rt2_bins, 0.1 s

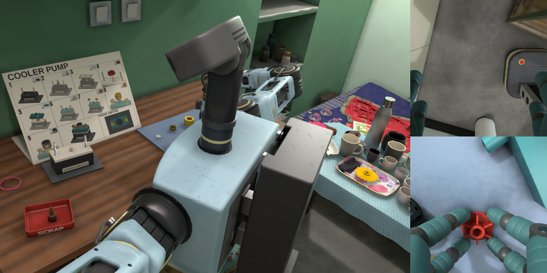R 314 -595 23, 0 -1 -100, -53 85 -1, 16, tips 18 -16 131, 19 17 131, -19 17 131, -19 -17 131. L 337 471 221, 0 0 -100, 0 -100 0, 112, tips 19 66 131, 19 -66 131, -19 -66 131, -19 66 131. Base. Camera -160 576 811, 32 -78 -55, -89 -44 11

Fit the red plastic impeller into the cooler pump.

0 128 128 128 128 128 128 238 128 129 128 128 127 128 128 127 128 128 129 128 128 128 128 128 128 128 0 128 128 128 128 128 128 128 128 128 128 128 128 128 128 128
